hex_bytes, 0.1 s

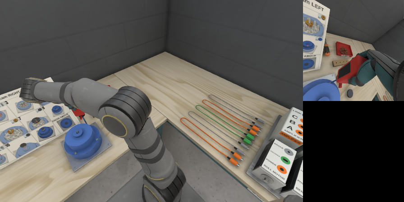R -348 439 414, -8 99 6, 19 -4 98, 34, tips 0 15 103, 21 58 105, 9 64 105. Base. Camera 670, 0 71 70, 100 0 0

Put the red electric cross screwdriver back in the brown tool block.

7FC7FF7FD81F7FD781C38800800800800800800800800800800800800
